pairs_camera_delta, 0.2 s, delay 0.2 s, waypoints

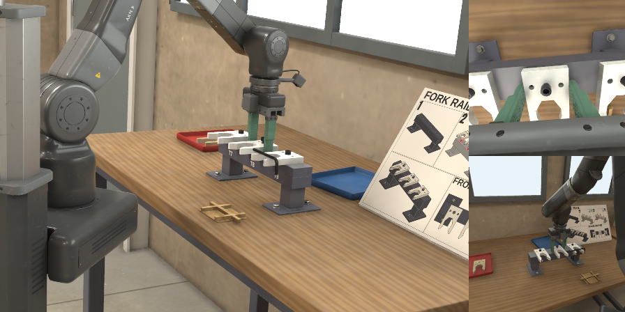R 59 -29 1771, -7 97 25, 50 25 -83, 57. Base. Camera 529, 6 -97 -25

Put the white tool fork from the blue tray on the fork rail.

position x=+0 y=+1 z=+0 rotation rx=-0.1 ry=-0.9 rz=+0.0 grip=+13 | base forward=+0 left=+0 turn_left=+0.0
